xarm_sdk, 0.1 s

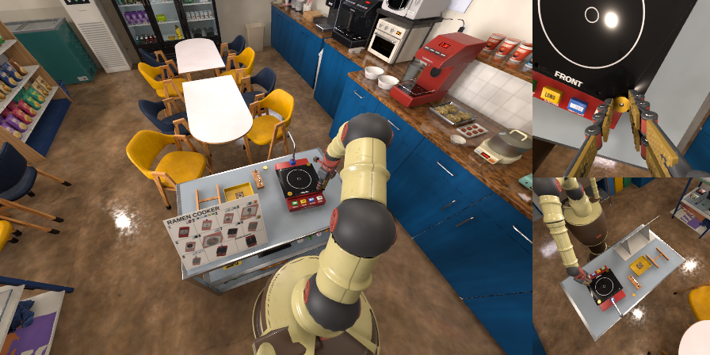R 531 -338 104, 0 0 -100, 38 -92 0, 24. Base. Head -19 53. Camera 49 160 1015, 57 -19 -80, -33 -95 0
arm.set_servo_cartesian([531.2, -337.6, 103.9, 180.0, 0.0, 22.6])
arm.set_gripper_position(154)
base.move(0.0, 0.0, 0.0)
head.move(-19.0, 52.9)

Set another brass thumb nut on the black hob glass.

arm.set_servo_cartesian([530.9, -336.2, 103.1, 180.0, 0.1, -6.9])
arm.set_gripper_position(99)
base.move(0.0, -0.1, 0.0)
